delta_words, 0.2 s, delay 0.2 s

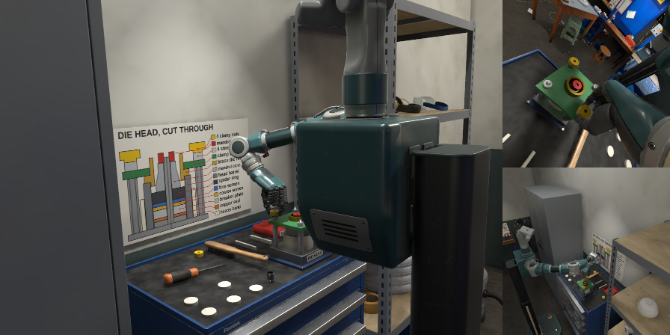R 60 340 1223, 0 100 0, 82 0 -58, 11, tips 15 29 124, 16 67 125, 6 44 72, -10 40 63, -21 39 57. Base. Camera 496, -1 16 99, 100 4 0

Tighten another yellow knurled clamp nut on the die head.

R right 1 cw 47 close 11t502522493i503479493m500500495r500500495l500500497 B500500500
